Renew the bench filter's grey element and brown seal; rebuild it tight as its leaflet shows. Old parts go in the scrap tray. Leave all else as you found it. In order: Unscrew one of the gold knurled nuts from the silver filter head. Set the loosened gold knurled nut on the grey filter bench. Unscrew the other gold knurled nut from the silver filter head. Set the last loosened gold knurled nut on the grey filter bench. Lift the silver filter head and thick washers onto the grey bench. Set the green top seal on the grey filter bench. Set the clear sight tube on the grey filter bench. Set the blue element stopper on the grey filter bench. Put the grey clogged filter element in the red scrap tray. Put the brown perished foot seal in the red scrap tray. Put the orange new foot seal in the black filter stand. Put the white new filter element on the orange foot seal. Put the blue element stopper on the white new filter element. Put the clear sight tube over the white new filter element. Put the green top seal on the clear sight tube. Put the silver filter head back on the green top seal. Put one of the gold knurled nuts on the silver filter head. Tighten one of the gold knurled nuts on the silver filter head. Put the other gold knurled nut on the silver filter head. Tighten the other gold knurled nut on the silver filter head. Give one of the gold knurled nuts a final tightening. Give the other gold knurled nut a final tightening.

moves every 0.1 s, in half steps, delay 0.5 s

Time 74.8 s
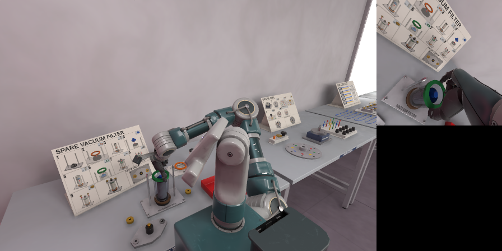C521 R469625429515599509448500586047t515504624i515590625m506544571r490540563l479539557e552558430

R564486455499524498500
R574504447499530498500t501513500m500500497l500501498
R575524451499536498500e519478478
R569544459499538498500m500501498r499501499l500501499
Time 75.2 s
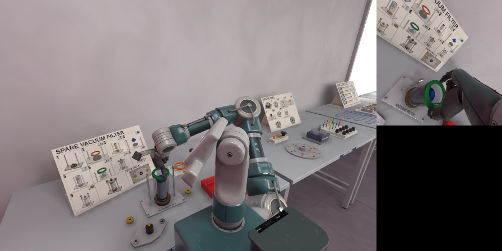C521 R470621429514599509450500587047t515504624i516590625m506544567r490540560l479540554e554557428

R560560470499538498500
R554570485499538498500
R547578497499538498500r500502499
R539584505499538498500
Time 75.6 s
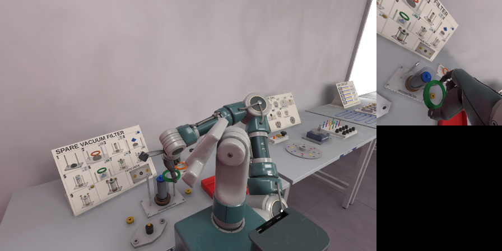C521 R484619419516599506467500594047t515504624i516590625m506544564r490541557l479541552e559552424

R530588510499534498500e456522521
R522588510499530498500e450528523
R512580507500524500500e450532523
R505564503500516500500
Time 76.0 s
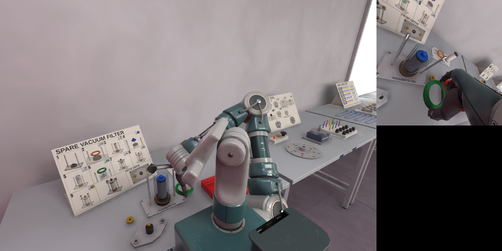C521 R497632415517599501494500600048t515504624i516590625m506545562r490542556l478541551e559551422

R502546499500510500500
R499530498
R499516496
hold
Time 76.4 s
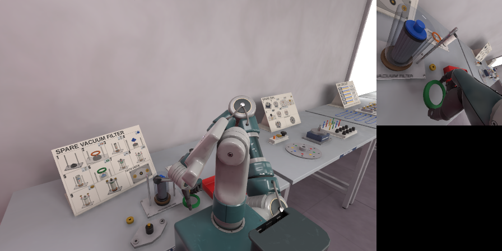C521 R503651417517598496518500598048t515504624i516590625m506545562r490543556l478541551e549555426

hold
hold
Rt501506500i500494500
Rt500501500i500501500
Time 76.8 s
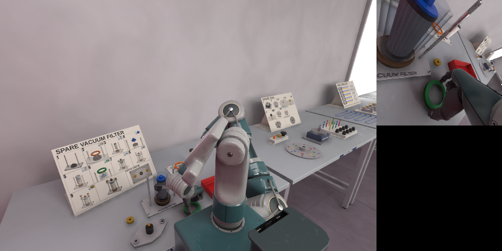C521 R503660417517598495525501597048t515504624i516590625m506545562r490543556l478541551e542561430

Rt500499500
Rt500499500i500502500
Rt500498500i500502500
Rt500497500i500503500
Rt500492500i500508500m500499504r500498504l500499502
Rt500494500i500508500m500499506r500499503l501498505
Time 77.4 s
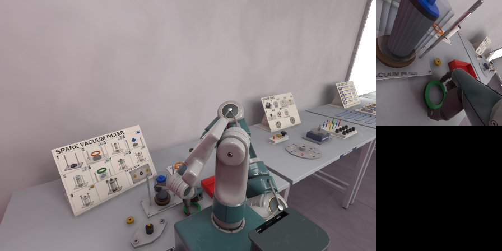C521 R503661417517598496524500597049t515504624i515590625m506545562r490543556l478541551e541561430

Rt500496500r500498507l500499504
R499500498i500499500m500500506l500499502
R499490498m500500506r500500504l500500502
R499476498r500500502
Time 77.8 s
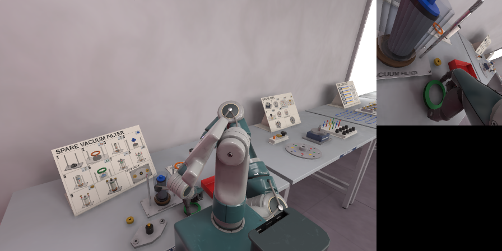C521 R503661417517598495524500597052t515502624i515593625m506545562r490543556l478541551e541561430

R496454495502494499500m500500503r500500502
R493434491502486499500l500500502
R487418485500478500500r500500502
R477410479500472500500
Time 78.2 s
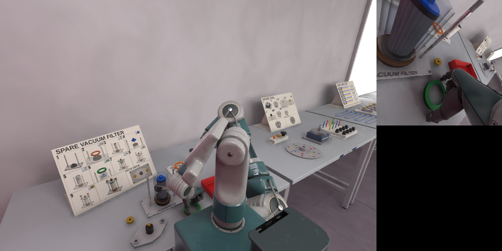C521 R503661417517598495524501597062t515495624i515600625m506544569r490541562l478540555e541561430

R467412478500468500500l501500501e539468470
R459418481500464500500r500499500e530476475
R454424490500464500500
R451430502500464500500
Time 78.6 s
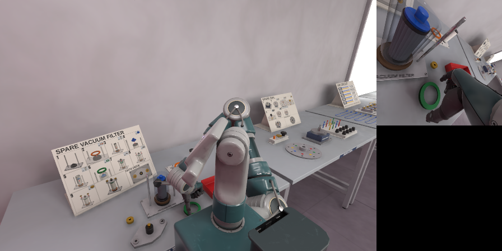C521 R503652417517598497520500598061t515495624i515598625m506544574r490541565l478540557e547557427

R444440514500464500500
R437450526500464500500
R431464541501464502500
R428484552501466502500e488522524
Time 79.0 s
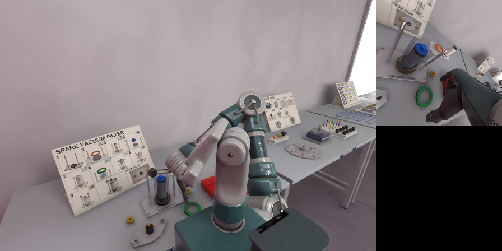C521 R496633413518598501497500600061t515495624i515598625m506544574r490541566l479540559e555550421

R434504552501472502500e480524524
R448522542501478502500e480526524
R466534526501486502500
R484540511
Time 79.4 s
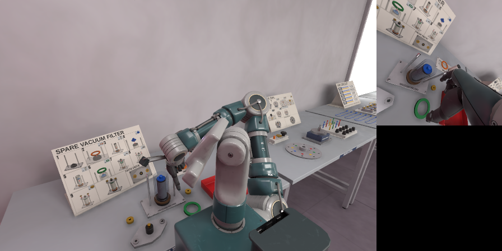C521 R485620416517598505471501596061t515495624i515598625m506544574r490540566l479540559e557551422

R496538501502498501500
R501530496
R501518496
R499508496500500500500
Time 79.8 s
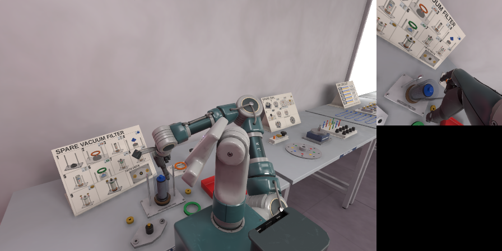C521 R471620428516598508451501587061t515495624i515598625m506544574r490540566l479540559e554556427

hold
hold
R499500498
hold
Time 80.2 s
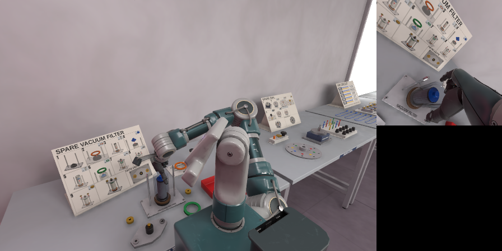C521 R469627429515598509449500586061t515495624i515598625m506544574r490540566l479540559e551559430

hold
Rt500505500i500494500
hold
Rt500505500i500494500
Rt500505500i500494500
Rt500505500i500494500
Rt500505500i500494500
